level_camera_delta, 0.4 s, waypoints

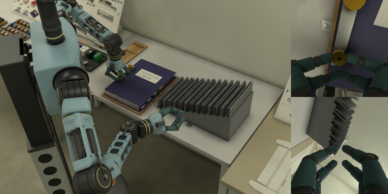R 62 1041 1027, 86 14 48, -22 -76 61, 9, tips 19 -13 131, 19 13 131, -19 13 131, -19 -13 131. L -214 1165 1424, 0 100 -1, 90 -1 -44, 18, tips 19 17 108, 19 -17 108, -19 -5 107, -19 5 107. Base. Camera 1211, -5 67 74, 100 7 0

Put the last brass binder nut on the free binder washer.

R500500499500500500499t500501500i500499500m500500500r500501500 L500501498500499500517t500510503i500491503m500483501r500517501 B500500500
